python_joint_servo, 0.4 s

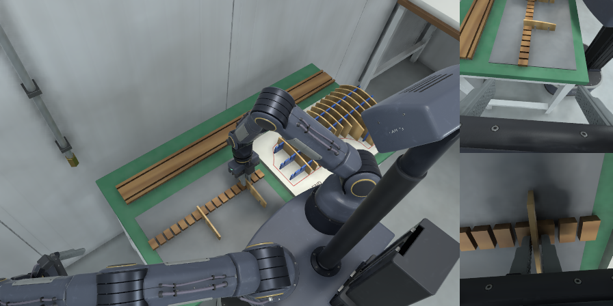R joints -40 69 -38 105 37 39 -8, 372 -87 15, -25 3 -97, -12 -99 0, 13. L joints 55 49 8 48 10 109 -142, 395 511 210, -9 -76 -64, -99 11 0, 110. Torso joints 507. Base. Camera -22 465 1191, 37 -42 -83, -69 -72 5
right.servo_j([-0.695, 1.201, -0.659, 1.841, 0.651, 0.687, -0.137])
right.gripper.move(0.013)
left.servo_j([0.952, 0.851, 0.138, 0.840, 0.176, 1.902, -2.481])
left.gripper.move(0.110)
torso.move(0.507)
base.move(0.000, 0.000, 0.000)

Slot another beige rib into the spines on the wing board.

right.servo_j([-0.702, 1.194, -0.664, 1.845, 0.647, 0.693, -0.133])
right.gripper.move(0.000)
